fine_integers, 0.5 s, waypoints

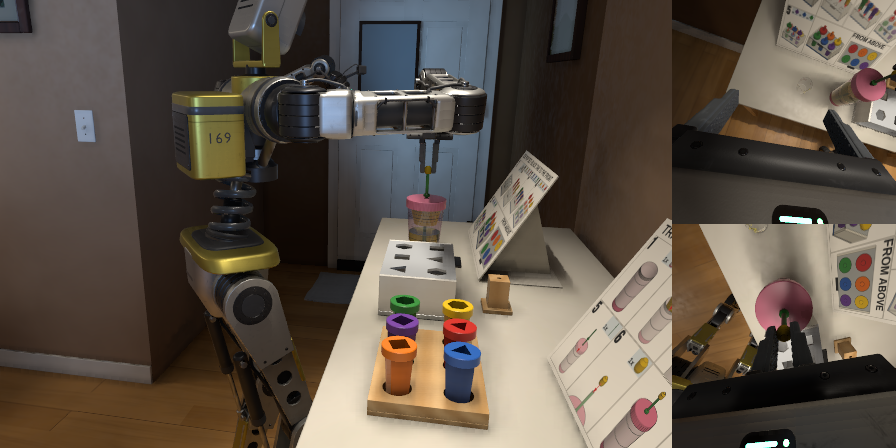R 464 -58 1053, 0 0 -100, 75 -66 1, 17. L 469 244 1136, 54 -34 -77, -53 -85 0, 110. Base. Camera -350 -1086 1274, 46 85 -27, 88 -47 1
46447,-5756,105347,28551,12968,17,1676,46915,24369,113606,26801,-7711,9718,10997,0,0,0

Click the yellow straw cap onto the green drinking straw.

46433,-5737,104805,28551,12966,17,0,46923,24294,113577,26806,-7714,9721,10997,0,-3,-1
